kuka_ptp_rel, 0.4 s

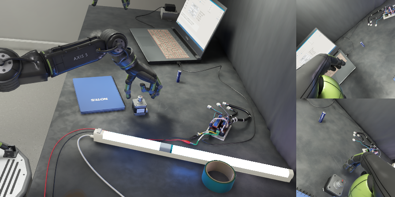R joints 68 12 -52 53 42 -64 18, 697 -105 73, 0 0 -100, 97 23 0, 66, tips 15 6 124, 23 87 126, 6 87 125, -10 40 66, -22 39 60. L joints 78 37 -50 95 53 -98 42, 574 200 260, 0 0 -100, -100 0 0, 96, tips 15 12 123, 21 -106 124, 4 -106 125, -13 -107 122, -28 -104 102. Torso joints 329. Camera 614 -959 644, 10 82 -56, 99 -5 11

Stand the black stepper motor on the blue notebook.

R: PTP_REL {A1 -1.72, A2 -0.43, A3 -1.95, A4 -2.81, A5 0.69, A6 4.45, A7 -0.85}
R: GRIP(57.3)
R: SET_thumb({thumb_x -0.1, thumb_y 8.3, thumb_z 0.0})
R: SET_index({index_x 0.0, index_y -2.2, index_z 0.0})
R: SET_middle({middle_x 0.0, middle_y -3.2, middle_z 0.0})
R: SET_little({little_x 0.4, little_y 0.0, little_z -1.1})
L: PTP_REL {A1 -0.19, A2 0.07, A3 -0.04, A4 0.14, A5 -0.08, A6 0.13, A7 0.08}
SET_torso({t1 1.6})
